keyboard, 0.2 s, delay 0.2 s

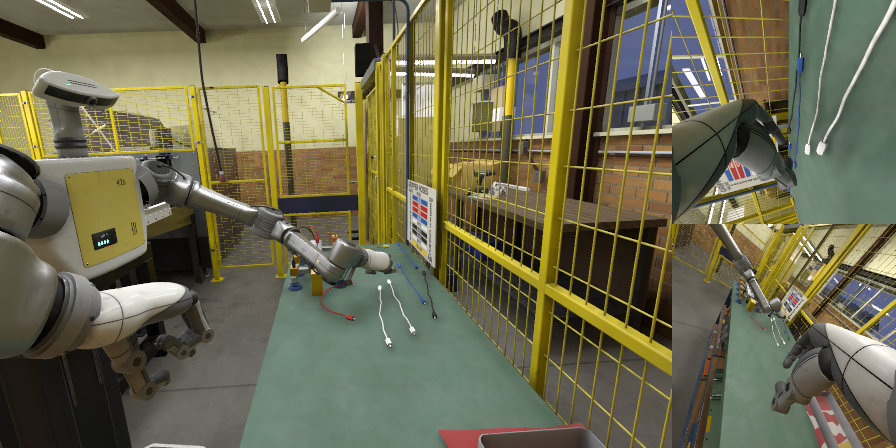R -195 241 349, 13 96 26, 43 -30 85, 12, tips 16 31 122, 18 71 124, 7 47 80, -11 43 72. L 137 444 1144, 10 57 81, -99 4 9, 12, tips 16 -31 122, 18 -71 124, 7 -47 80, -11 -44 71. Base. Camera 1369, -1 22 98, 100 4 0

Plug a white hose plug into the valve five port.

R> x1 L> f7 w2
